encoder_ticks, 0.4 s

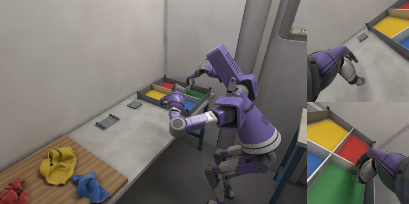R joints 99 69 -57 102 62 -72 38, 574 -357 915, -1 0 -100, 99 -11 -1, 30, tips 15 24 124, 22 69 125, 4 70 125, -12 70 122. L joints 109 55 -60 124 60 -93 61, 516 181 963, 0 0 -100, -100 -1 0, 39, tips 15 -10 124, 15 -84 125, 6 -44 74, -10 -40 66. Torso joints 330. Base. Camera -117 1202 1760, 50 -69 -52, -82 -58 -2
3175,2837,1398,3213,2756,1226,2478,30,15,24,124,22,69,125,4,70,125,-12,70,122,3286,2675,1365,3457,2726,991,2738,39,15,-10,124,15,-84,125,6,-44,74,-10,-40,66,330,0,0,2048

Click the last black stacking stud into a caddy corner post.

3178,2724,1386,3104,2721,1255,2417,27,15,25,124,21,68,125,4,69,125,-12,67,122,3286,2676,1366,3457,2727,991,2738,39,15,-9,124,15,-83,125,6,-44,74,-10,-40,66,330,0,0,2048
